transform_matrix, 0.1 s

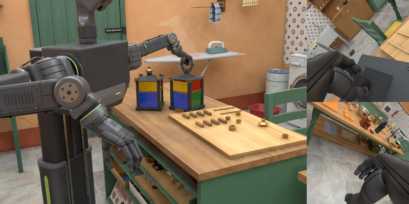R 415 -341 227, 0 0 -100, 94 34 0, 40, tips 13 13 104, 18 66 105, 3 66 106, -10 66 102, -23 68 92. L 44 821 227, 0 3 -100, -67 -74 -2, 19, tips 13 -22 105, 20 -53 105, 5 -54 105, -9 -36 47, -18 -36 43. Base. Camera 848 -928 572, -49 83 -26, 87 50 -3
right matrix: -0.344 0.939 0.000 0.415 0.939 0.344 -0.002 -0.341 -0.002 -0.001 -1.000 0.227; gripper: 0.040; thumb: 0.013 0.013 0.104; index: 0.018 0.066 0.105; middle: 0.003 0.066 0.106; ring: -0.010 0.066 0.102; little: -0.023 0.068 0.092
left matrix: 0.741 -0.671 -0.005 0.044 -0.671 -0.741 0.031 0.821 -0.024 -0.020 -0.999 0.227; gripper: 0.019; thumb: 0.013 -0.022 0.105; index: 0.020 -0.053 0.105; middle: 0.005 -0.054 0.105; ring: -0.009 -0.036 0.047; little: -0.018 -0.036 0.043
base: 0.000 0.000 0.000

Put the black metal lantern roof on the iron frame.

right matrix: -0.344 0.939 0.000 0.415 0.939 0.344 -0.002 -0.342 -0.002 0.000 -1.000 0.227; ring: -0.010 0.067 0.102; little: -0.023 0.067 0.092
left matrix: 0.742 -0.671 -0.005 0.045 -0.670 -0.741 0.032 0.821 -0.025 -0.020 -0.999 0.225; gripper: 0.004; thumb: 0.014 -0.037 0.100; index: 0.019 -0.046 0.103; middle: 0.005 -0.046 0.102
